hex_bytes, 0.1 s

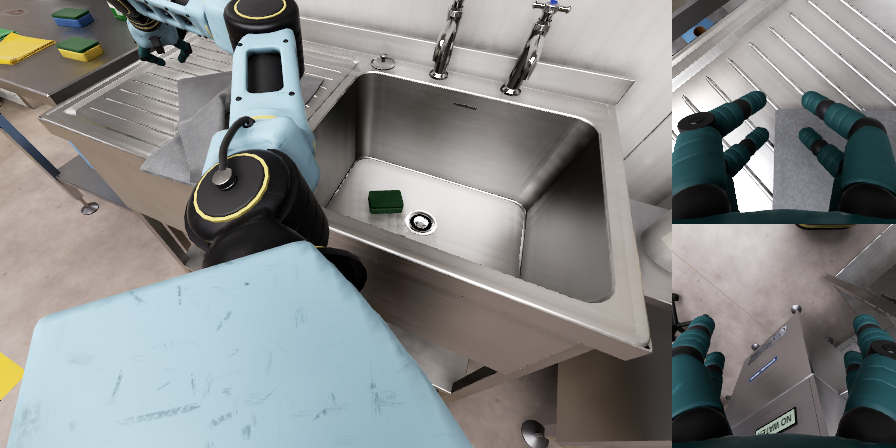R 428 269 -177, 0 100 0, -34 0 94, 112, tips 19 -66 131, 19 66 131, -19 66 131, -19 -66 131. L -391 322 738, -23 74 63, 94 -1 34, 28, tips 19 22 131, 19 -22 131, -19 -22 131, -19 22 131. Camera 1302, 0 80 59, 100 0 0

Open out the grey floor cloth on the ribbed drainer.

8008008008008008000008008008008008008008008008008008008007E78138598057EB804BEB800800800800800800800800800800800800
